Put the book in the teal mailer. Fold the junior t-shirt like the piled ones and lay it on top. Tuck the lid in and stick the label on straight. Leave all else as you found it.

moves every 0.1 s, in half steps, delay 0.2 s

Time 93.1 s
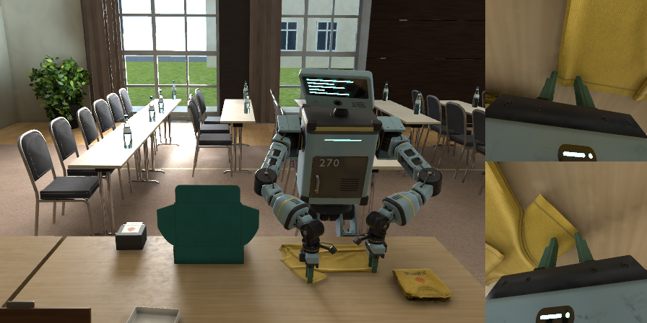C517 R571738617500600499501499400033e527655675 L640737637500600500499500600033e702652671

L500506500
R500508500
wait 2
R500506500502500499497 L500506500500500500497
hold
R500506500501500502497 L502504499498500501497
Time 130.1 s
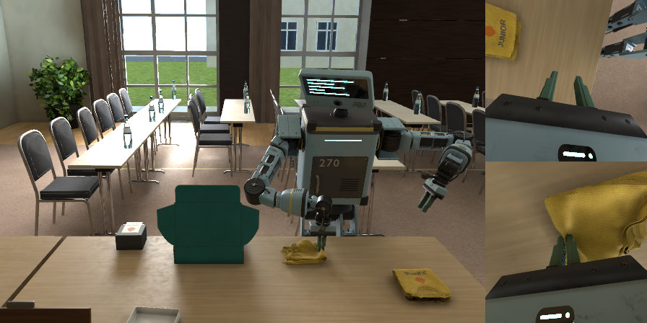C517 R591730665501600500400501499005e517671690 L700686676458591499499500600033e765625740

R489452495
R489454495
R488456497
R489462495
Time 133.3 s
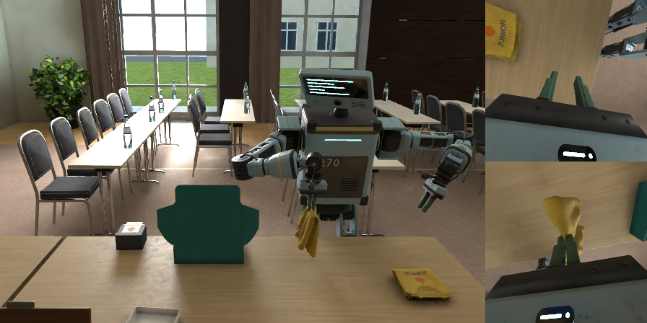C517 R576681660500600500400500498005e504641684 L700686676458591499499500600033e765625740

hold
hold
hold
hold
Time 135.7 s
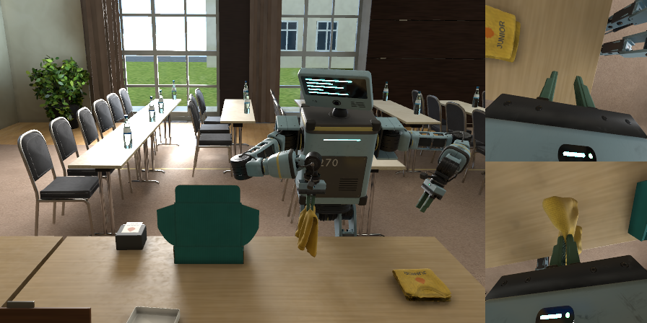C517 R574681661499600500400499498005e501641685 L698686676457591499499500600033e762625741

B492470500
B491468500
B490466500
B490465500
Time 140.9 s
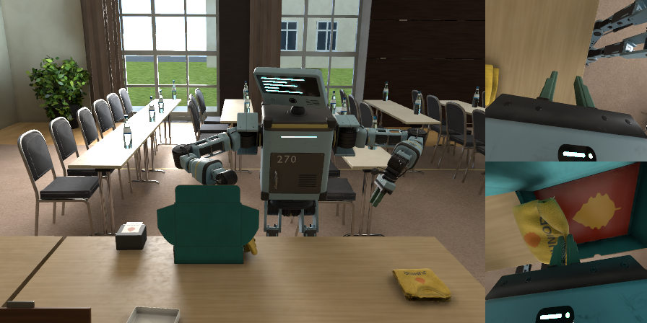C517 R484706672500600500400500498005e432641728 L651686690458591499499500600033e716625754

R473516500
R486508500
hold
R500500500
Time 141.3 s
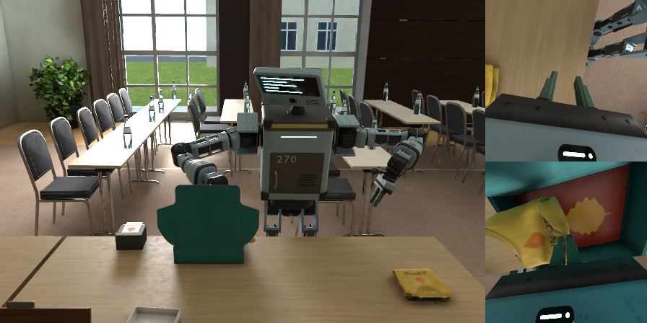C517 R476711672500600500400500498005e430640732 L651686690458591499499500600033e716625754

hold
hold
hold
hold
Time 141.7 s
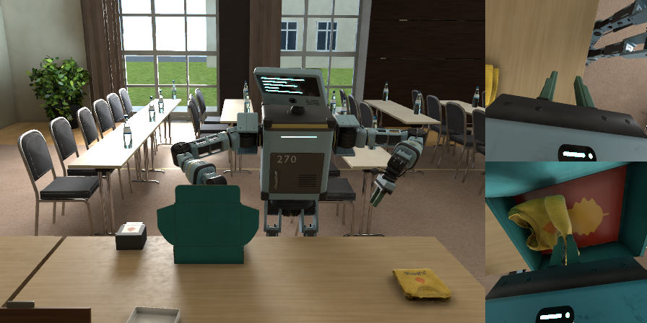C517 R475712672500600500400500498005e430640733 L651686690458591499499500600033e716625754

R490504500
R480508500
R470514499499502498500
R463518500
R458520500
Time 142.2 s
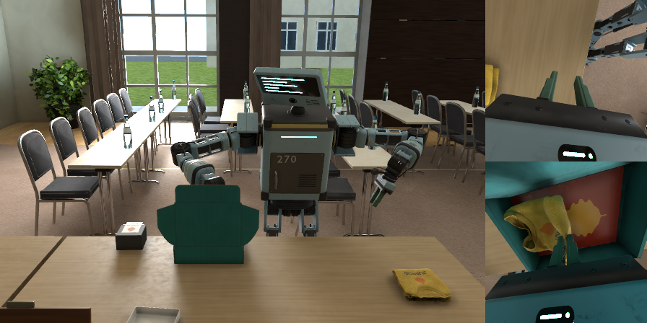C517 R472713672500600500400500498005e429640734 L651686690458591499499500600033e716625754

R458520500
R457520499
R459522498
R460524499
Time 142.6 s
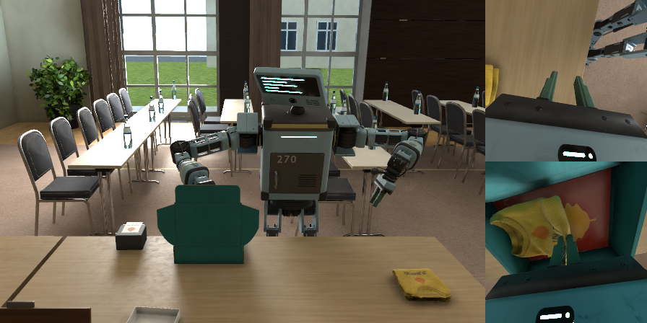C517 R463718672500600500400500499005e428639737 L651686690458591499499500600033e716625754

R463524500
R463524500e498494504
R463526500
R463528500
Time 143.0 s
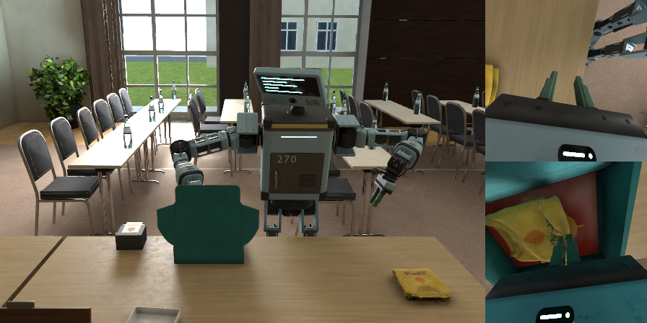C517 R455723672500600500400500499005e427639739 L651686690458591499499500600033e716625754

R467530502
R473522500
R480516500
hold
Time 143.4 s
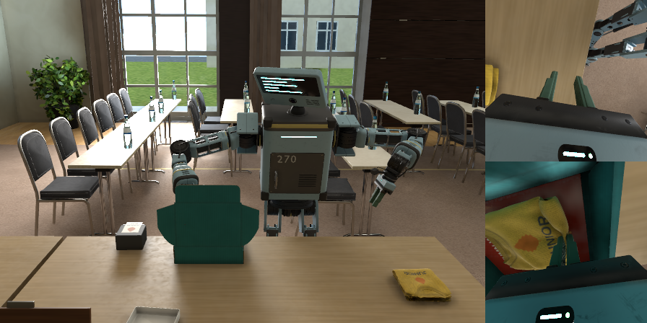C517 R447729672500600500400500499005e427640739 L651686690458591499499500600033e716625754

hold
R500500500
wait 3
R497500500500500500522
R494498499
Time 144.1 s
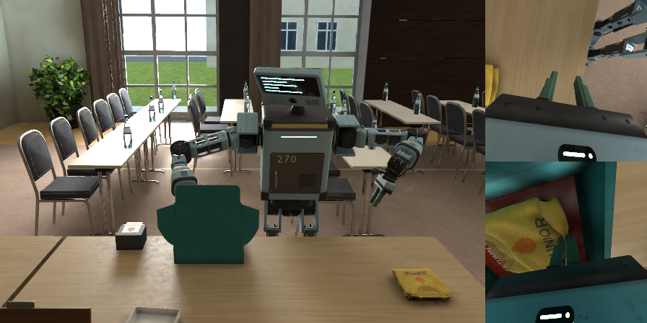C517 R445730671500600500400500499005e428640739 L651686690458591499499500600033e716625754

R490494500500498500500
R488492501
R491492501
R494494499
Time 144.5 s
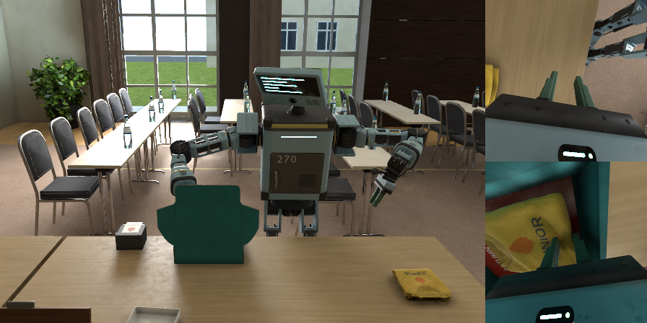C517 R443730671500600500400500498027e427640739 L651686690458591499499500600033e716625754

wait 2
R500500500
hold
R498498501
R498488501
R498476501
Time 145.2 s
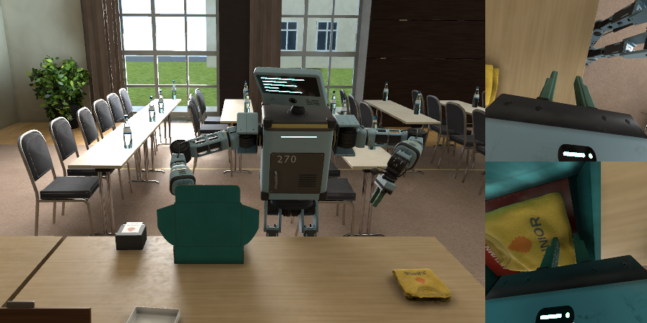C517 R442729671500600500400500498027e427639740 L651686690458591499499500600033e716625754

R500462500
R500452500
R501448502500502500500
R504446502
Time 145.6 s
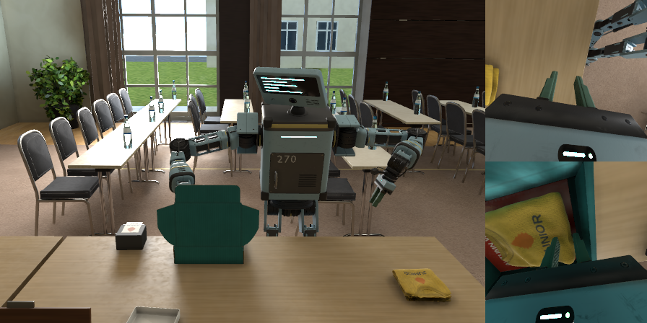C517 R442724672500600500400500498027e426637741 L651686690458591499499500600033e716625754

R504448502
R503450500
R503458500
R503470500
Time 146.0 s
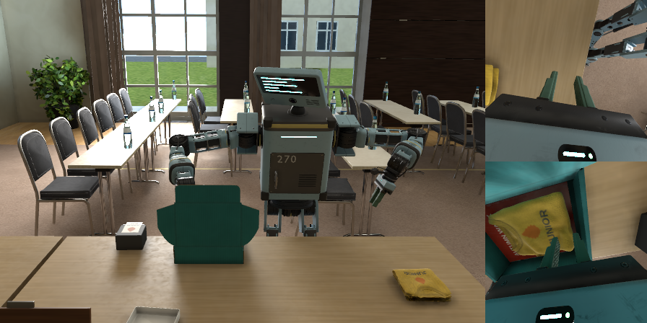C517 R443712672500600499400500499027e425633744 L651686690458591499499500600033e716625754

R503486500
hold
R500500500
hold
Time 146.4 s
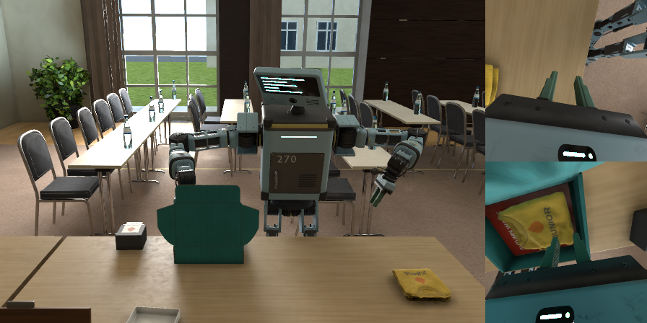C517 R443705672500600500400500499027e425631745 L651686690458591499499500600033e716625754

B500499500
B500498500
B499495500
B498492500
B497489500
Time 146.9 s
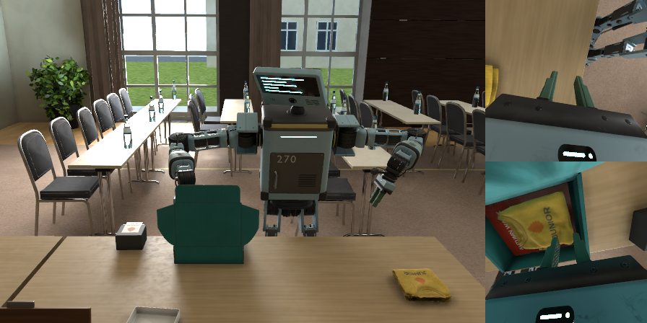C517 R443705672500600500400500499027e424631745 L650686690458591499499500600033e715625754

B497486501
B496483501
B496480500
B495477500
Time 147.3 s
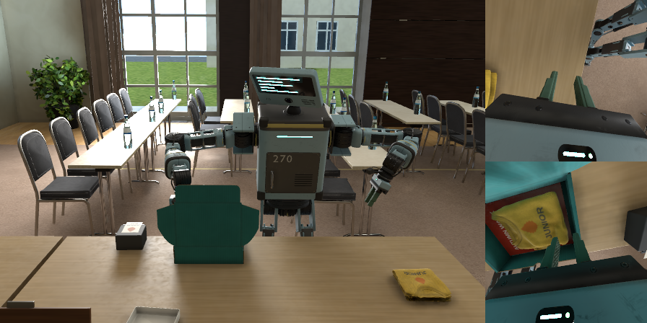C517 R437705673500600500400500499027e420631746 L645686691458591499498500600033e711625755

B495475501
B494473501
B493470501
B493468501
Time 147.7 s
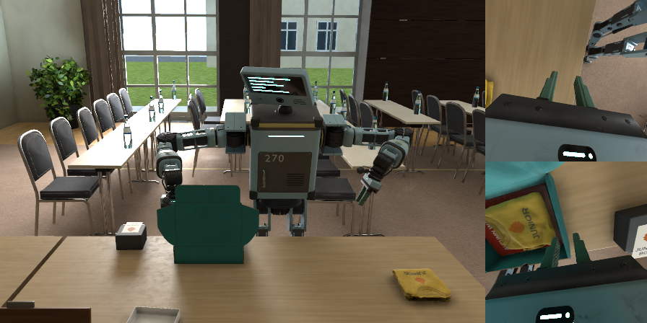C517 R427705675500600500400500498027e410631748 L635686694458591499498500600033e701625758

B493467501
B492465501
B492463501
B492463501
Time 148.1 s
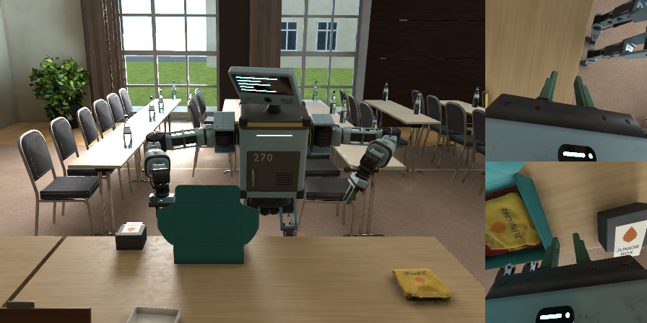C517 R413705678500600500400500498027e396631751 L620686697458591499498500600033e687625761

B492462501
B492462501
B492462501
B491462501
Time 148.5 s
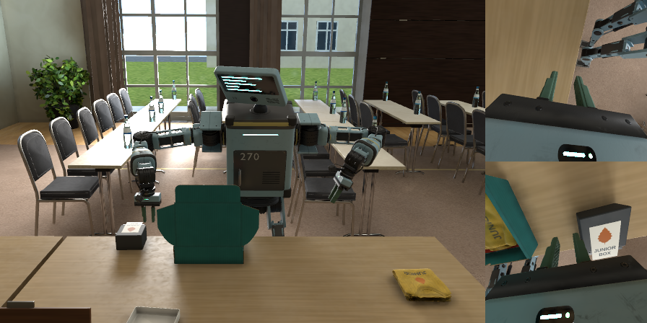C517 R396705681500600500400500498027e379631754 L604686701458591499498500600033e670625765

B491462501
B492462501
B493463501
B493465501
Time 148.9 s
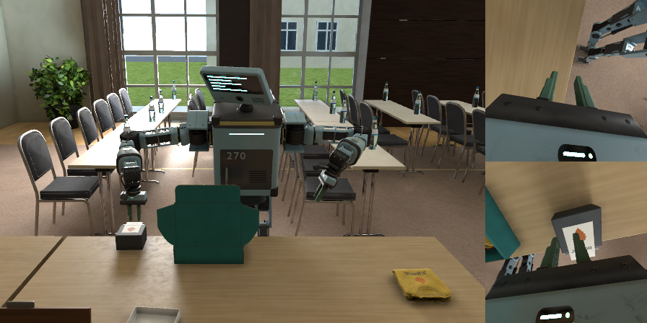C517 R380705684500600500400500498027e363631757 L587686705458591499497500600033e653625769

B492467500
B493468500
B493470501
B494472501
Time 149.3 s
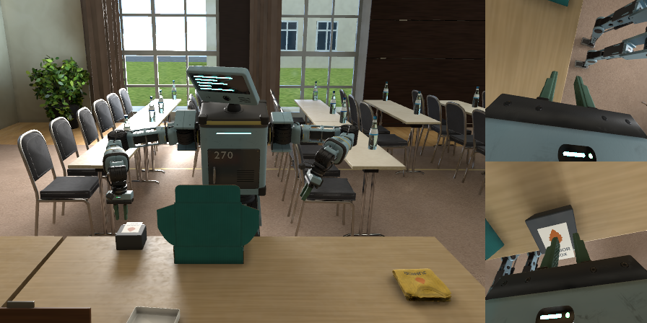C517 R364705687500600500400500497027e347631760 L572686708458591499497500600033e637625773

B494474501
B495476501
B496479501
B496482500
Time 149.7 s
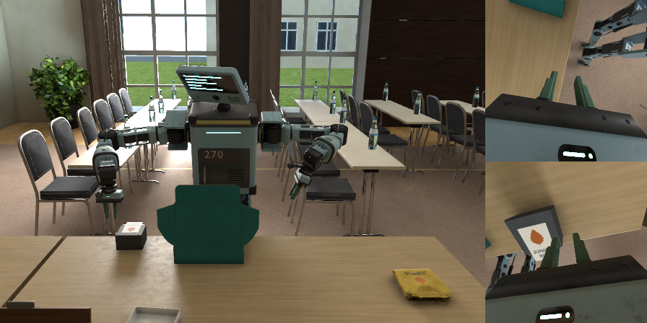C517 R352705689500600500400500497027e334631762 L560686711458591499497500600033e625625776

B497485500
B497489500
B498492500
B499495500
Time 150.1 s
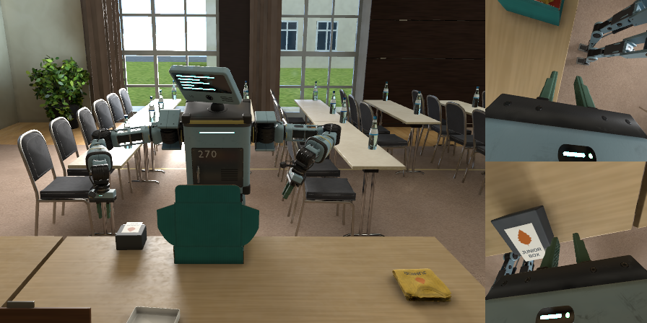C517 R345705691500600500400500497027e326631764 L552686712458591499497500600033e617625777

hold
hold
hold
hold
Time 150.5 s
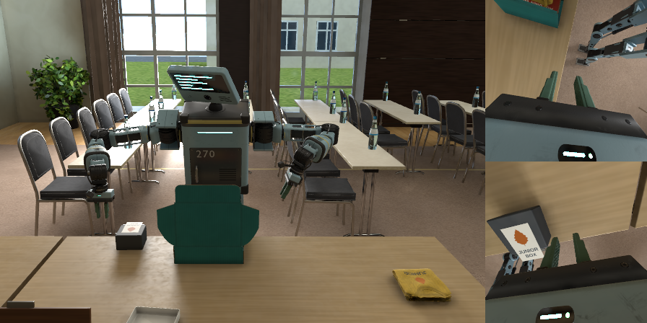C517 R343705691500600500400500497027e323631764 L550686712458591499497500600033e614625778

hold
R507494495503506498500 L497500492500500503500
R517484490507512493500 L494500482501500504500
R530474483512516489500 L492498471500500507500
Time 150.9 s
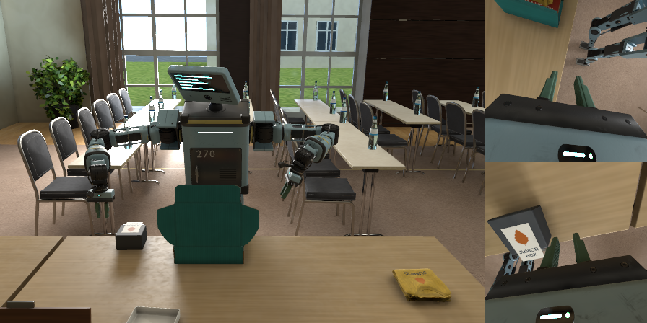C517 R343705691500600500400500498027e324631764 L550686712457590499497500600033e614625778

R538466480515522487500 L490498463499500508500
R541464478514524485500 L488498459500500510500
R541464478516524484500 L486498460500500510500
R540464476516524484500 L488498462500500510500
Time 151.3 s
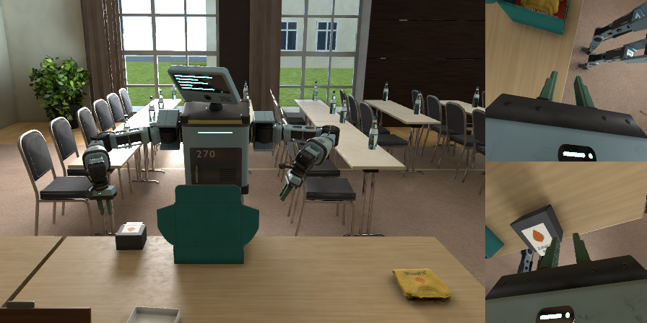C517 R350699687510599508401509512027e325633758 L549685706452588498497500600033e614626773

R540464476517524486500 L489498461500500510500
R541464478517524486500 L489498461499500508500
R539464479514524485500 L488498462499500508500
R540462476514524485500 L488496462500500510500
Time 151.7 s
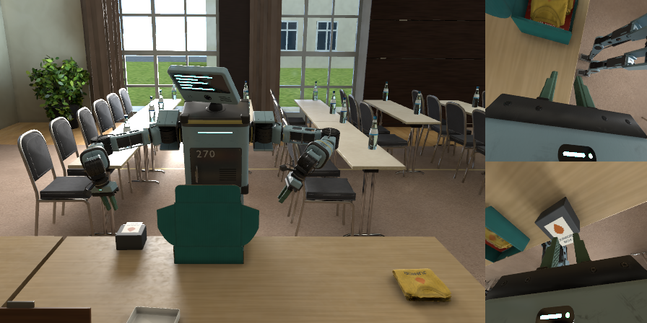C517 R358691683522596516406516530027e328635750 L546685698446584499497500600033e612628765

R540464476516524484500 L488498462500500510500
R543466474516524484500 L486500460500500510500
R543466474517524486500 L485500462500500510500
R544464476517524486500 L485498462500500510500
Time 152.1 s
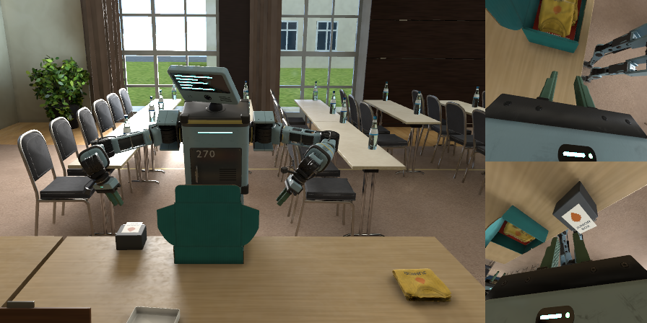C517 R368682678538590523417523551027e332637742 L543684688440580499497500600033e610630758

R546466475514524485500 L485498462498500511500e488504469
R549466475514524485500e516496474 L485500462498500511500
R550468474516524484500e517496476 L488500462500500510500
R551468471516524484500 L488498462500500510500
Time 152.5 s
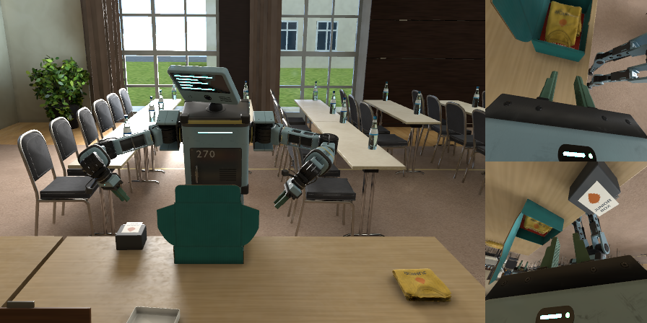C517 R378675672552582525431524568027e336637735 L540684680433575498498500600033e607632751

R555472470514524485500 L488498462500500510500
R555470470514524485500 L486498460500500510500
R555470470516524484500 L485500462500500510500
R559472470516524484500 L485500462500500510500
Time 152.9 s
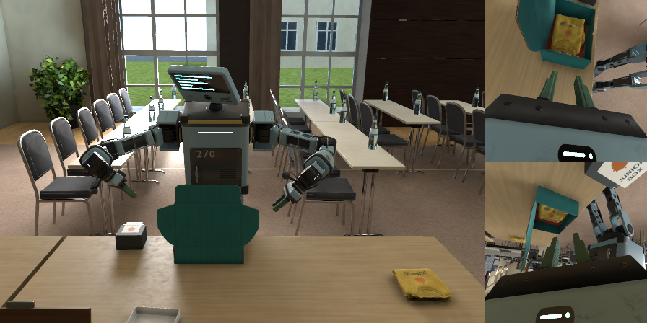C517 R390668666566572523447522582027e341637730 L537683671428569499498500600033e604634744

R559474470514524485500 L486500463501500512500
R559474470514526485500 L483500463499500513500
R561474469516526484500 L482500464498500511500
R558474468516524484500 L482500464500500510500
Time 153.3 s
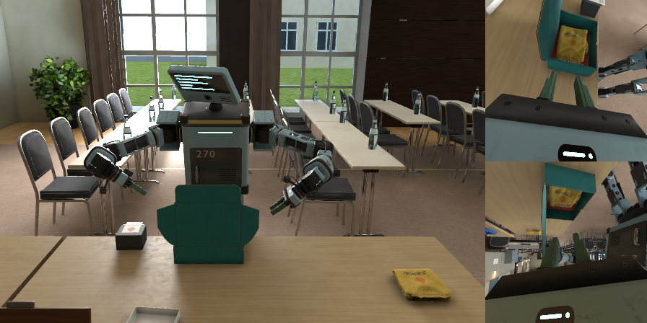C517 R403661659577561518466517592027e345639725 L534683663422563499499499600033e599638737

R558474468516524484500e516502484 L483502463499498513500
R560474467514524485500e515500487 L483502463499498513500
R559476470514524485500 L483502466500500510500
R547480473512520489500 L483500470499500508500
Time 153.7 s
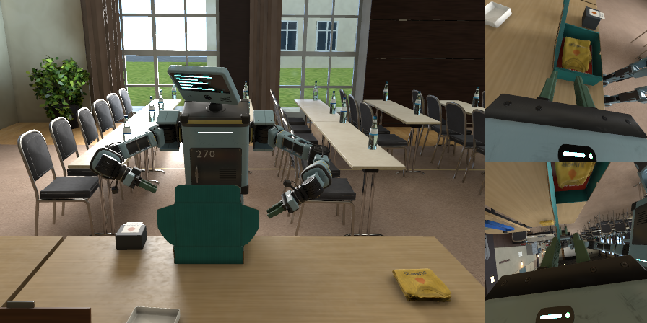C517 R416656652586550509485507599027e349640722 L530684655417555499498500600033e593642731

R532488482509514491500 L490502480500500507500
R516490491504508495500 L495500489
hold
R500500500
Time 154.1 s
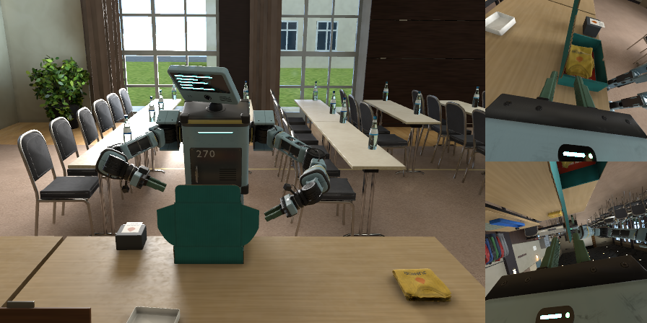C517 R426652647591542502498500600027e352641719 L527684649413550499499500600033e587644725

hold
hold
hold
R508504501500500500490
R520506503
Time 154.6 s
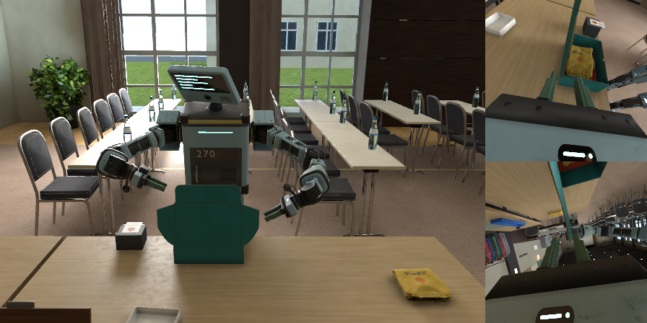C517 R426651647591542501499500600027e352641719 L527684649413550499499500600033e586645725

R531510505
R535512504
R537516503500498500500
R538518502
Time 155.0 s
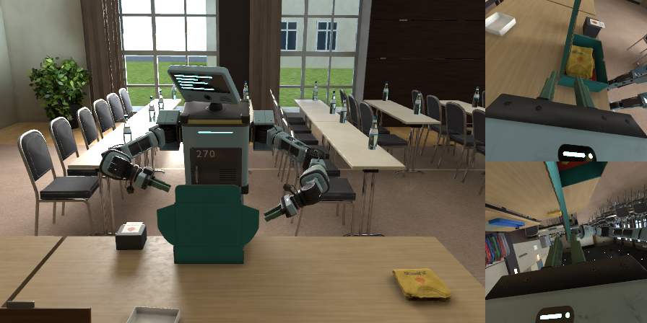C517 R431653648591542501499500600017e353642719 L527684649413550499499500600033e586645725

R540518501
R537516500
R530514501
R520510500
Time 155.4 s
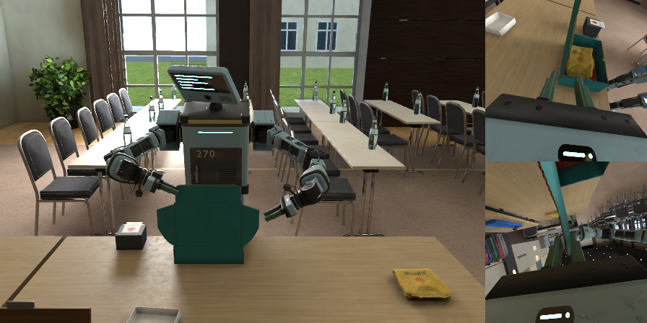C517 R439657648591542502498500600017e356644717 L527684649413550499499500600033e586645725

R510504500
hold
hold
hold
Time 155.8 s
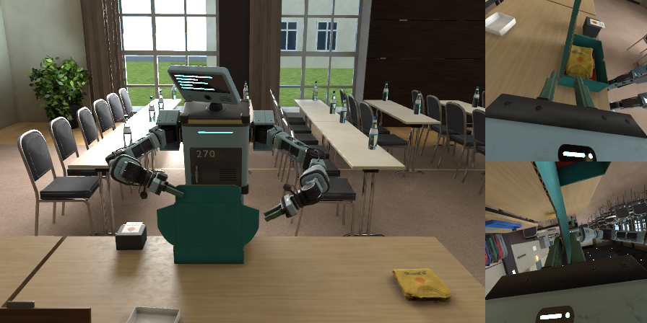C517 R443659649591542502498500600017e358646716 L527684649413550499499500600033e586645725

R500500500500500500492
hold
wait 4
R498500501493502500500
R498500501487502499500
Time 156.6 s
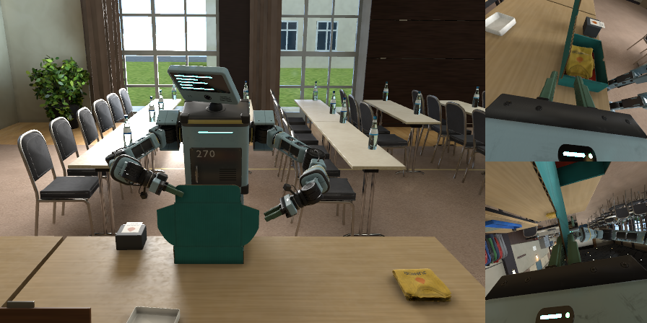C517 R443659649591542502498500600008e358646716 L527684649413550499499500600033e586645725

R499502506481500501500e482498513
R499502508476500500500
R500500510473500500500
R499502508473500500500
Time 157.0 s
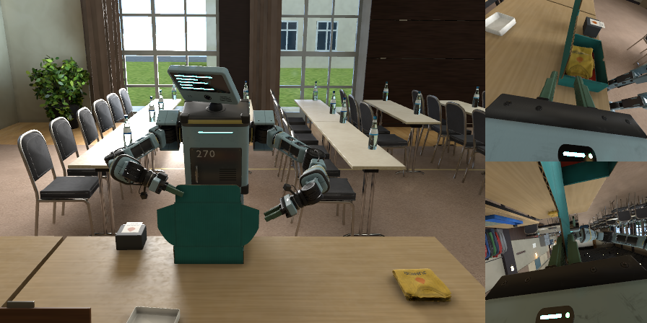C517 R443659649591542497499509600008e356646718 L527684649413550499499500600033e586645725

R499502508473500500497
R499504508471500501500
R500506507471500501500
R499504506472500498503
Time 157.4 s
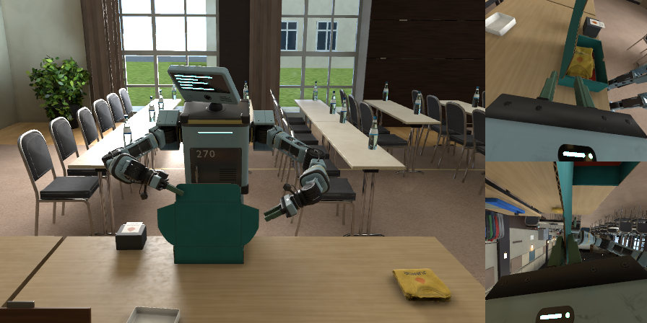C517 R443659651591541489499529596008e351648722 L527684649413550499499500600033e586645725

R499506506472500498500
R499508506471502501500
R499510506471502501500
R499512506470502499500
